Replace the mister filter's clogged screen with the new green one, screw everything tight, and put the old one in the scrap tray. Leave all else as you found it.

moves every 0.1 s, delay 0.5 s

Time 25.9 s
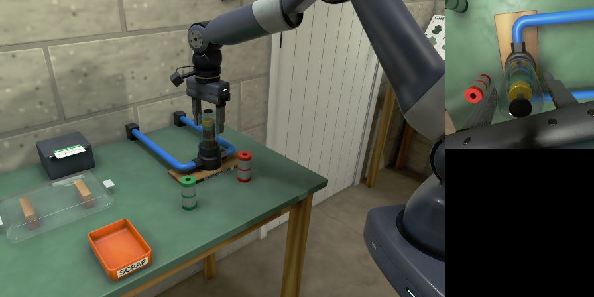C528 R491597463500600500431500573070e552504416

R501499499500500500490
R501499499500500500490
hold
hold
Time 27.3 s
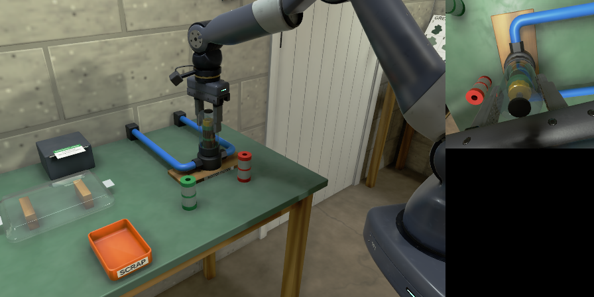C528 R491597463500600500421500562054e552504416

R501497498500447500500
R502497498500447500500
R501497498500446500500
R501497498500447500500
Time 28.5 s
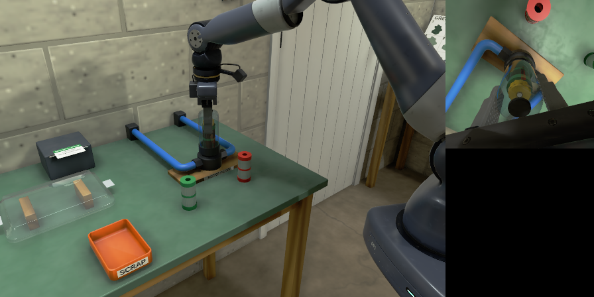C528 R490597463500600500513500401054e552504416

R502496500500446500500
R502496500500447500500
R502496500500447500500
R502496499500449500500
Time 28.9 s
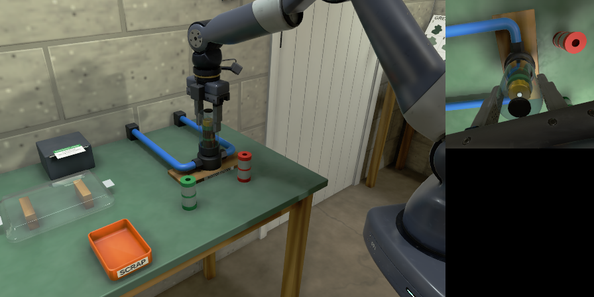C528 R490597463500600500579500439054e552504416

R501498499500457500500
R500498499500468500500
R500499500500483500500
hold
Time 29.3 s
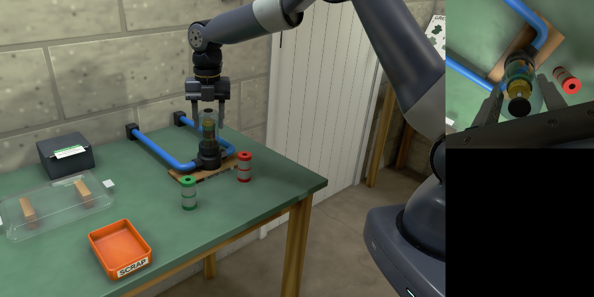C528 R491596463500600500599500514054e552503416

hold
R501499499
R501497499500501500500
R501491500500508500500
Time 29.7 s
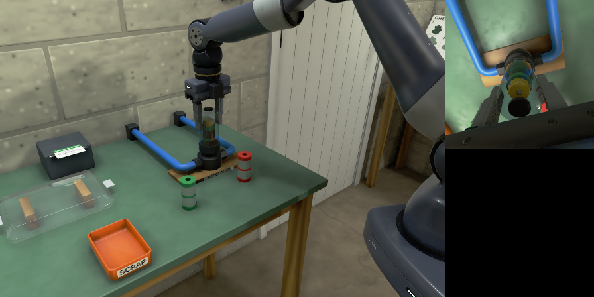C528 R491596463500600500575500566054e553503416

R501482500500515500500
R501468500500519500500
R501457500500520500500
R501453500500520500500
R501456499500519500500
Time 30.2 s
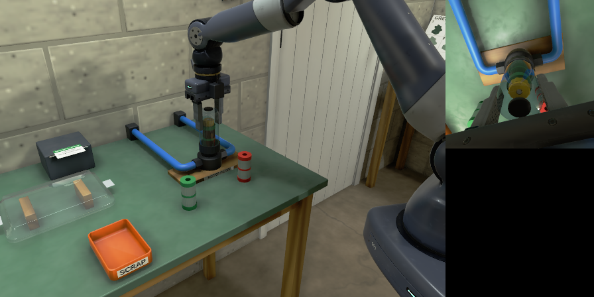C528 R491595463500600500576500565054e553503416

R507466499500519500500
R515479500500519500500
R529494500500519500500
R542506500500520500500
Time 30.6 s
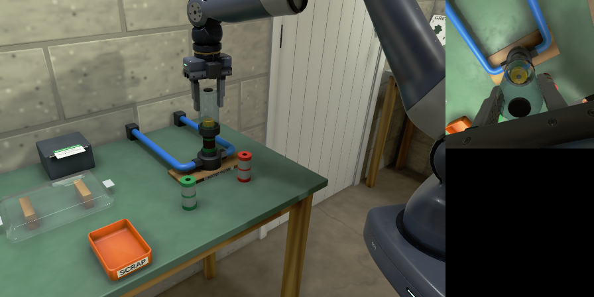C528 R491581463500600500591500541054e555500414

R548514500500519500500
R549520501500519499500
R544527501500519499500
R540535500500520499500
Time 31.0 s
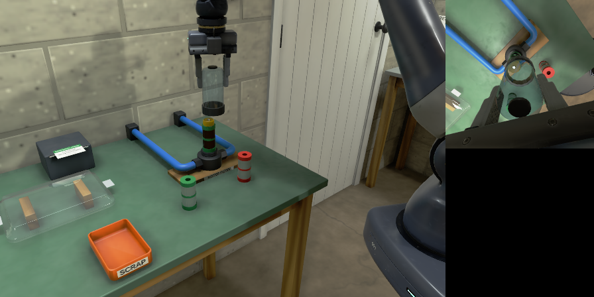C528 R495568463500600500599500513054e560496412

R532542499500520500500
R523545499500519500500
R514543499500519500500
R507538499501519500500
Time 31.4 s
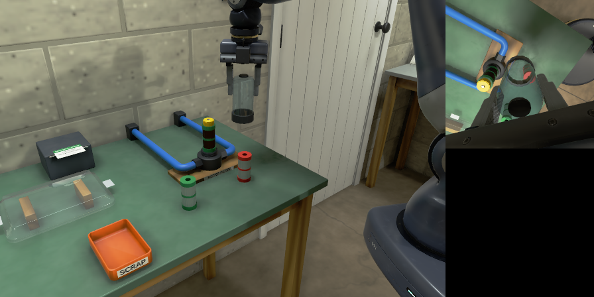C528 R515576464500600500599500484054e571489408

R503527499501519500500
R501517499500518500500
R501508500500511500500
R500502500500504500500
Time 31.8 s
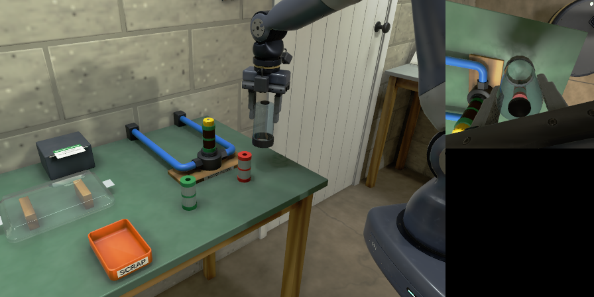C528 R528594464500600499590500456054e575489410

hold
hold
hold
hold
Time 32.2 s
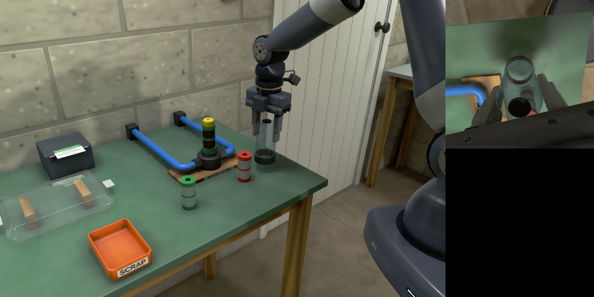C528 R529605464500600500574500433054e571492415

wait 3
R499508499
R499516499
R500516499
R500510499
R500504499
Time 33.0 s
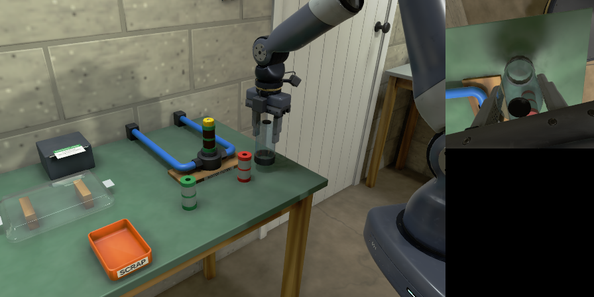C528 R529605464500600500573500432054e571492415

hold
hold
R500502499500500500516
hold
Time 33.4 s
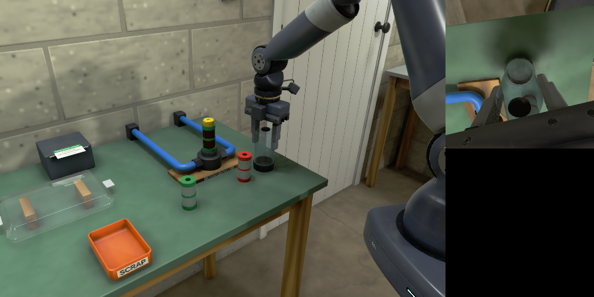C528 R528611464500600500573500432054e569494417

hold
hold
R501492500500505500500
R500480500500512500500
R500470500500518500500
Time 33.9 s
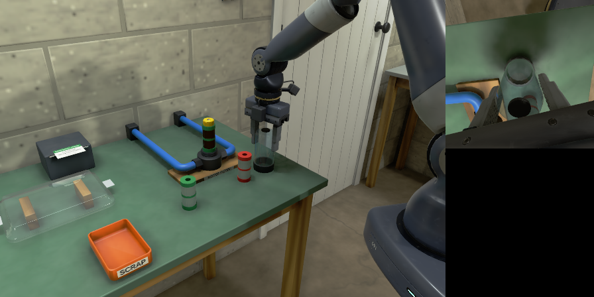C528 R528612464500600500574500432062e569494417

R500466500500519500500
R494467501500519500478
R483474500500520500500
R470480500500520500500
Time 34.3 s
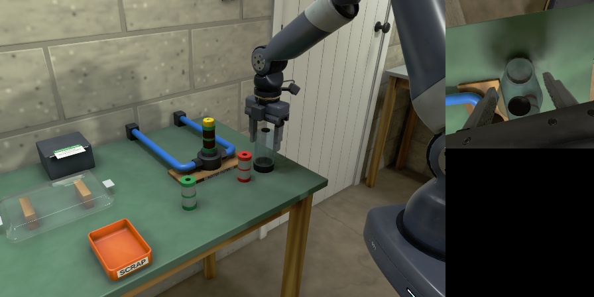C528 R528609464500600500570500428070e569494417

R459482499500519500500
R453482499500519500500
R451483498500520500500
R453488498500520500500
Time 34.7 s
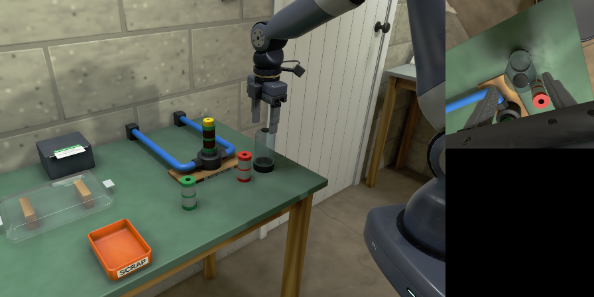C528 R526596464500600500547500411064e573490412

R458495498500519501500
R467504499500519501500
R481514499500520501500
R492517500500520500500
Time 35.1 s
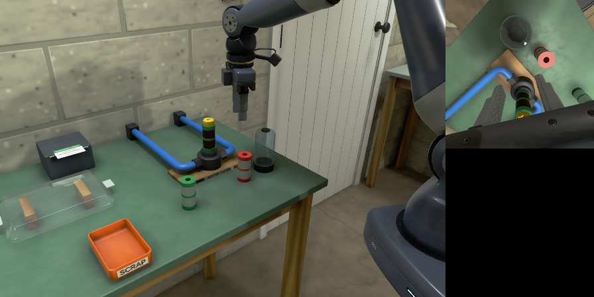C528 R508588463500600500518500402048e566493412

R498513500500519500500
R500509500500519501500
R501506500500519501500
R502503500500515500500
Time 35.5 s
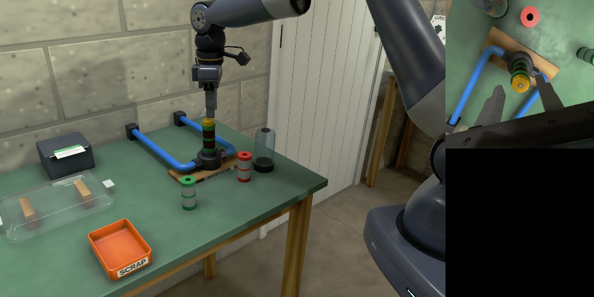C528 R492587462500600500489500401048e556500414

R501501500500507500500
hold
hold
hold
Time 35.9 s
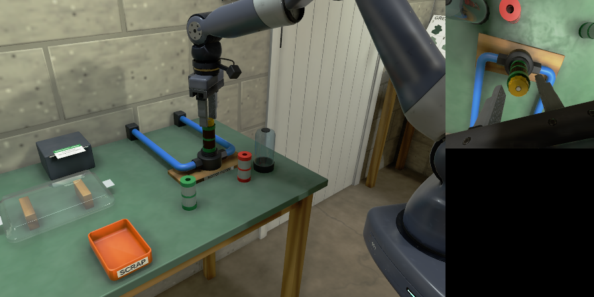C528 R491593462500600500460500408048e553502415

R501499499500500500460
R501499499500500500460
R501499500500500500460
R500499500500500500463
hold
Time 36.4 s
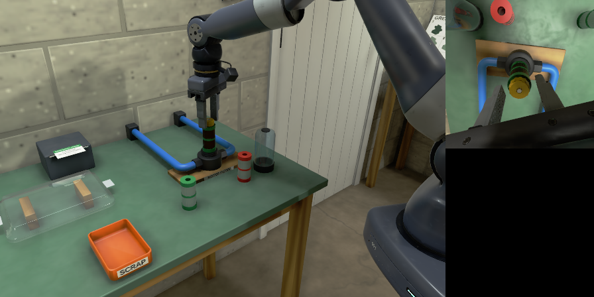C528 R491594462500600500451500413048e553503416

hold
R500499499500492500500
R500499499500477500500
R500499499500463500500
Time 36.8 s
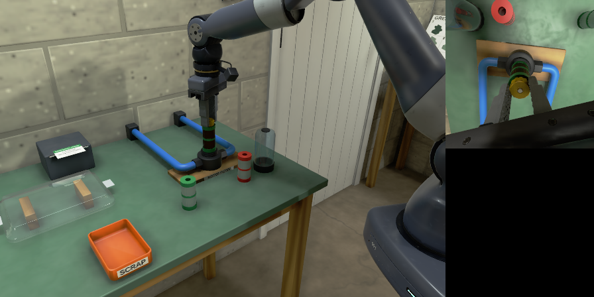C528 R491594463500600500451500413028e553503416

R499499499500454501500
R499499499500449501500
R500499499500448500500
R500499499500448500500
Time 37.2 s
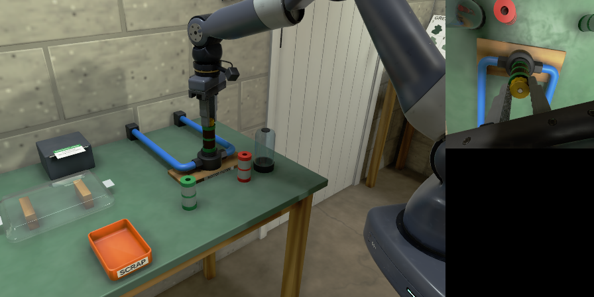C528 R491594463500600500459500409028e553503416

R500499498500448500500
R499499498500448500500
R500499498500448500500
R500499498499448500500
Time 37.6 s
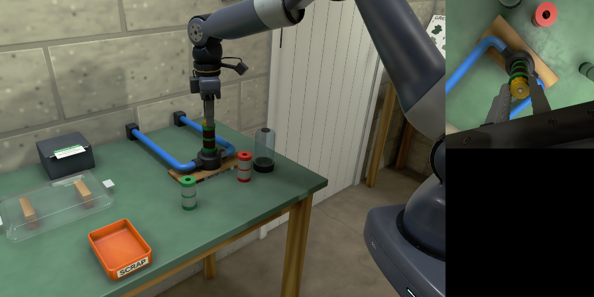C528 R491594463500600500526500404028e553503416

R500499498499448500500
R500499498500448500500
R500499498500448500500
R501499497500453500500
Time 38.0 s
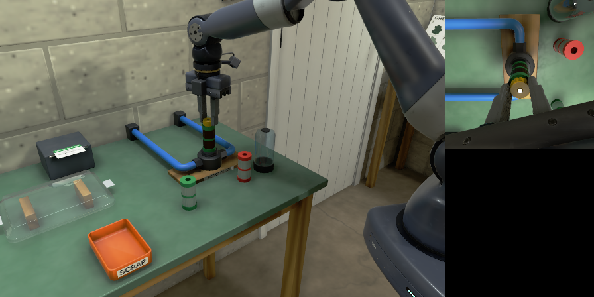C528 R491594463500600500586500449028e553503416

R501499497500461500500
R501499497499475500500
R501499497499489500500
hold
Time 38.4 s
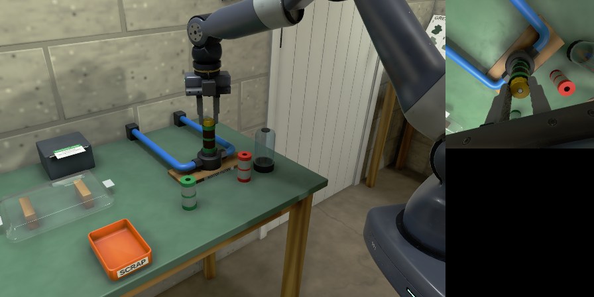C528 R490594463500600500597500524028e553503416

R502499498500499499500
hold
hold
R501499498500503500517
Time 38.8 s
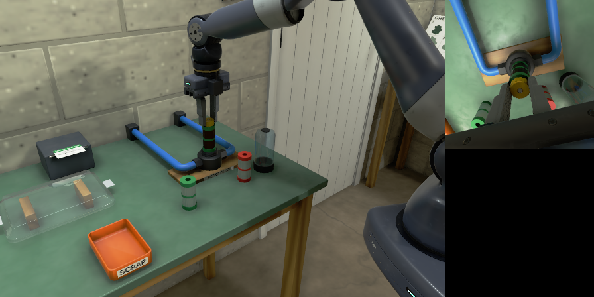C528 R490594463500600500575500566028e553503416

R501499498499509500500
R501499498500526499500
R501500500500544499500
R501500499500552500500
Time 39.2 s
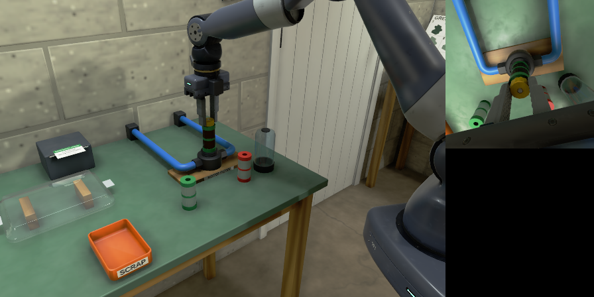C528 R490594463500600500574500567028e553503416

R501499500500555500500
R501499499500555500500
R501499499500554500500
R501499500500554500500
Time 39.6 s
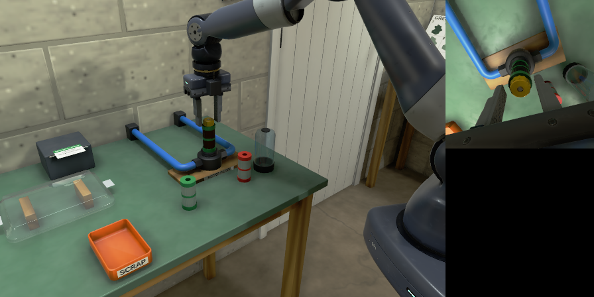C528 R490593463500600500590500544045e553503416

R500499500500555500500
R500499500500555500500
R501499500500554500500
R501499500500554500500
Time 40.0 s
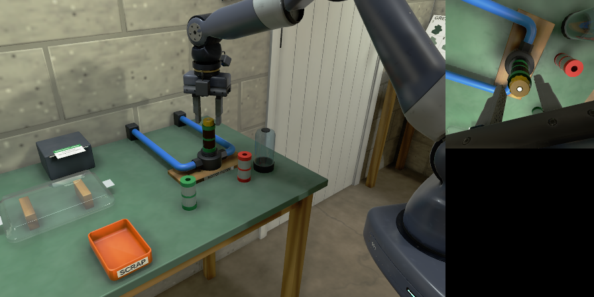C528 R490594463500600500594500465045e553503416

R501500499500554500500
R501500499500554500500
R501499499500554500500
R501499500500554500500
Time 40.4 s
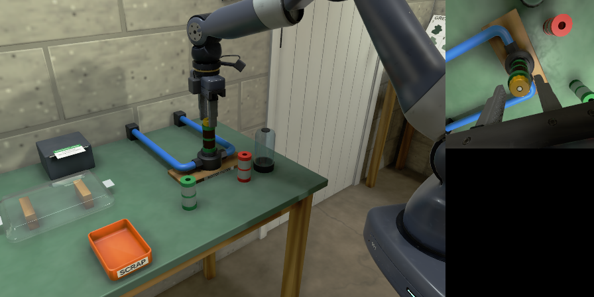C528 R490593463500600500539500408045e553503416

R501499500500555500500
R500500499500555500500
R500500499500554500500
R500500499500553500500
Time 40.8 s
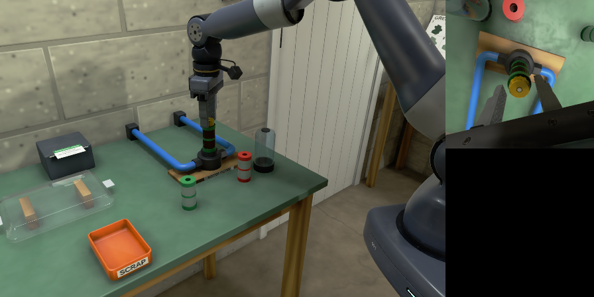C528 R490593463500600500459500409045e553503416

R501499500500554500500
R501499500500555500500
R501499500500554500500
R501499499500554500500
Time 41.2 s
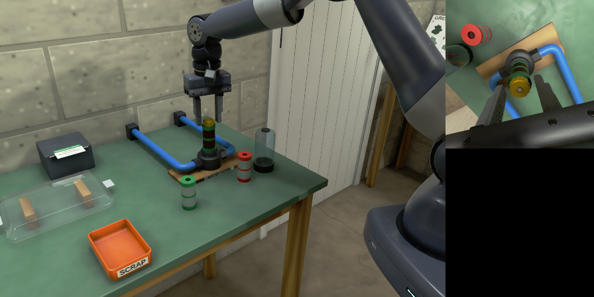C528 R490594463500600500405500468045e553503416

R501499500501554500500
R501499500501554500500
R500500499500554500500
R500500500500554500500
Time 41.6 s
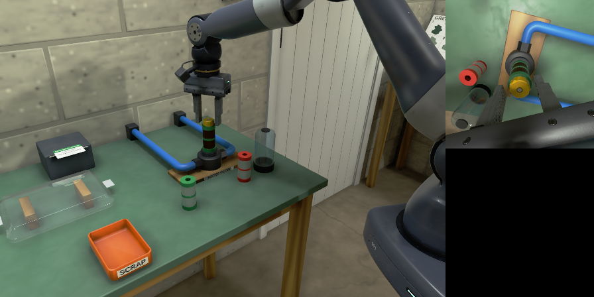C528 R490593463500600500412500547045e553503416

R500500500500552500460
R501499500500536500460
R501499499500519500460
R501499499500507500466
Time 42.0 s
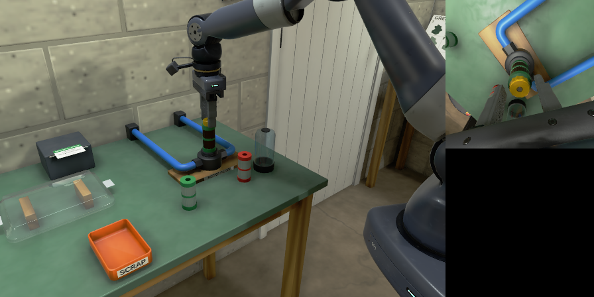C528 R490593463500600500473500596045e553503416

hold
hold
R501499499501500500500
hold
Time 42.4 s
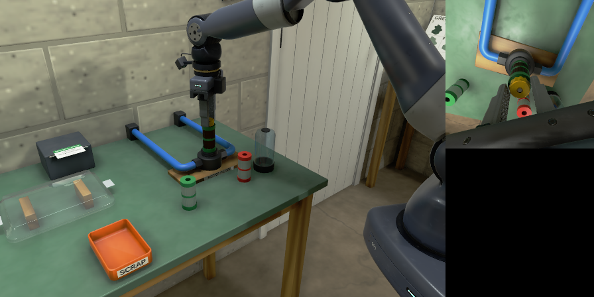C528 R490594463500600500535500593030e553503416

hold
R501499499500484500500
R501499499500467500500
R501499499500455500500
R501499499500449500500
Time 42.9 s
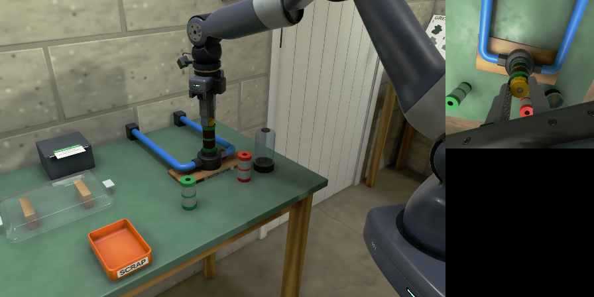C528 R490594463500600500539500592028e553503416

R501499499500446500500
R501499499500445500500
R501499499500445500500
R501499499500445500500
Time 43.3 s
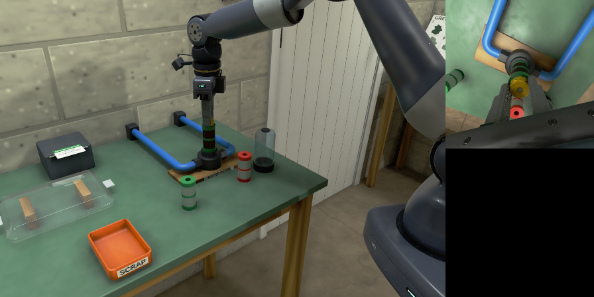C528 R490594463500600500508500600028e553503416

R501499499500446500500
R501499500500445501500
R500499500500446501500
R500499500500445500500
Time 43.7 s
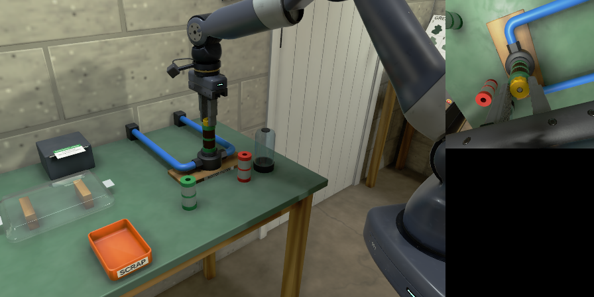C528 R490593463500600500433500574028e553503416

R500499500500446500500
R500499500500446501500
R500499500500445500500
R500499500500446500500
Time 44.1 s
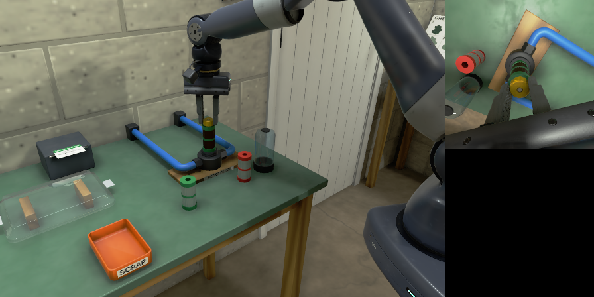C528 R490593463500600500400500502028e553503416

R500499500500446501500
R500499500500446501500
R500499500500446500500
R500499499500446500500
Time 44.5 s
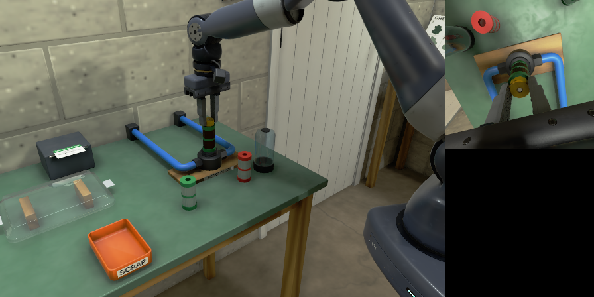C528 R491593463500600500430500428028e553503416

R500499499500445500500
R500499499499445500500
R500499499499445500500
R500499499499446500500
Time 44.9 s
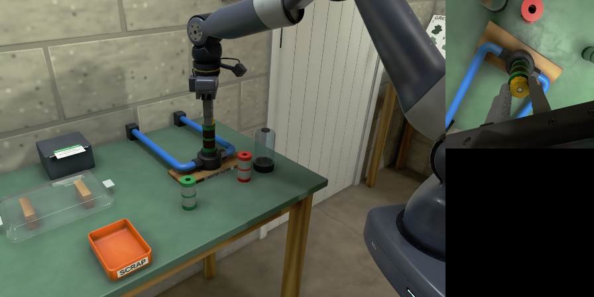C528 R491593463500600500505500400028e553503416

R500499499499446500500
R500499499499446500500
R500499498500445500500
R500499498500446500500
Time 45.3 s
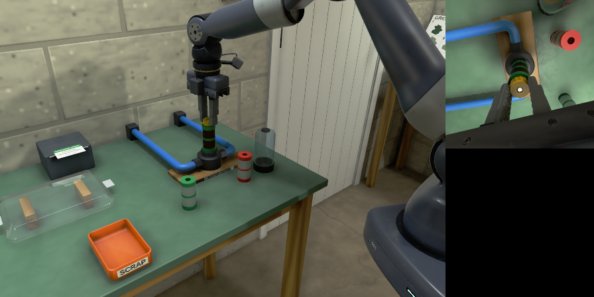C528 R491593463500600500577500436028e553503416

R500499498500455500500
R501499499500467500500
R501499499500482499500
hold
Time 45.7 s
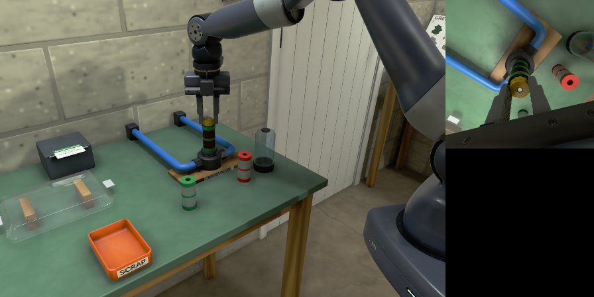C528 R490593463500600500599500511028e553503416

hold
R500499499500503499518
R500499499500509499500
R500499499500526499500
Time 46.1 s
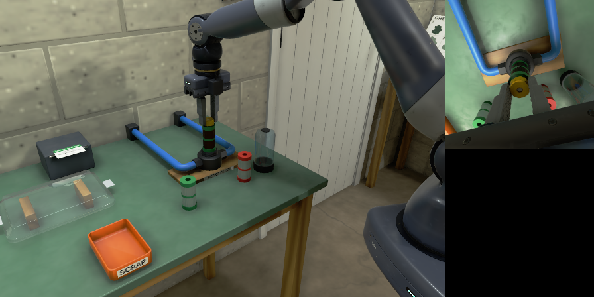C528 R490593463500600500576500565028e553502415

R501500499500544500500
R502500499500553500500
R502499500500555500500
R501499500500555500500
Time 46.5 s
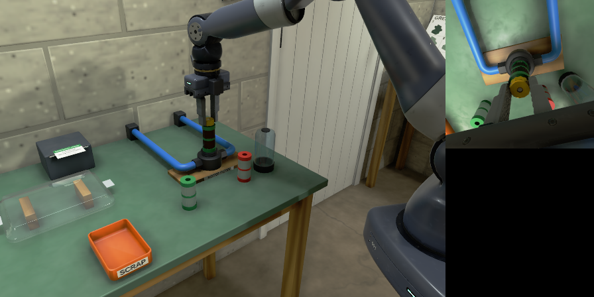C528 R490593463500600500576500565034e553503416

R500499500500555500500
R500499499500554500500
R501499499500554500500
R501499499500554500500
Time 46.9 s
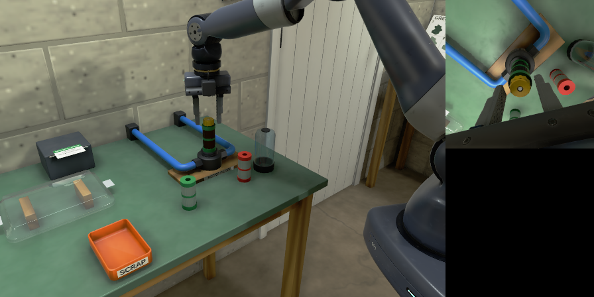C528 R490593463500600500600500505046e553503415

R501499500500555500500
R501500500500554500500
R501500500500554500500
R501499499500554500500
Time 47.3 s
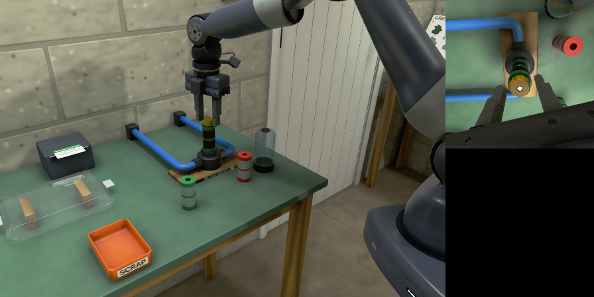C528 R490593463500600500572500431046e553503416

R501499499500555500500
R500500499500554500500
R500500499500553500500
R500499499500554500500
